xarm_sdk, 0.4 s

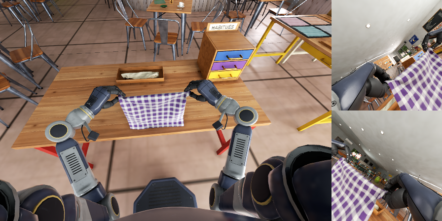R 481 -146 260, 60 52 -61, 50 36 79, 0, tips 17 48 121, 22 57 125, 4 53 124, -13 51 122, -28 53 109. L 484 152 260, 60 -52 -61, -50 36 -79, 0, tips 16 -50 120, 24 -57 126, 5 -53 124, -13 -50 122, -27 -52 110. Base. Head -6 54. Camera 107 -7 661, 58 -6 -81, -10 -100 0
right.set_servo_cartesian([480.9, -145.9, 260.5, 127.9, -2.5, 128.8])
right.set_gripper_position(0)
right.move_thumb(17.5, 47.6, 120.6)
right.move_index(22.3, 56.8, 124.8)
right.move_middle(4.0, 52.7, 124.0)
right.move_ring(-12.6, 50.8, 122.0)
right.move_little(-27.6, 52.9, 109.0)
left.set_servo_cartesian([483.6, 151.6, 259.9, -127.8, -2.5, -128.9])
left.set_gripper_position(0)
left.move_thumb(16.3, -49.6, 120.4)
left.move_index(23.8, -56.6, 125.6)
left.move_middle(4.8, -52.8, 123.7)
left.move_ring(-12.6, -50.5, 121.8)
left.move_little(-27.4, -52.2, 109.5)
base.move(0.0, 0.0, 0.0)
head.move(-5.6, 54.4)

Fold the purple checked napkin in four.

right.set_servo_cartesian([478.6, -146.4, 261.6, 127.8, -2.5, 128.8])
right.move_thumb(18.4, 66.0, 110.8)
right.move_index(19.8, 42.2, 118.2)
right.move_middle(4.6, 47.3, 121.4)
right.move_ring(-12.6, 51.2, 122.0)
right.move_little(-27.7, 53.3, 109.0)
left.set_servo_cartesian([481.2, 151.7, 261.1, -127.8, -2.4, -128.9])
left.move_thumb(18.7, -68.0, 110.1)
left.move_index(20.2, -39.7, 118.3)
left.move_middle(4.6, -47.5, 121.3)
left.move_ring(-12.6, -50.4, 121.9)
left.move_little(-27.3, -52.2, 109.5)
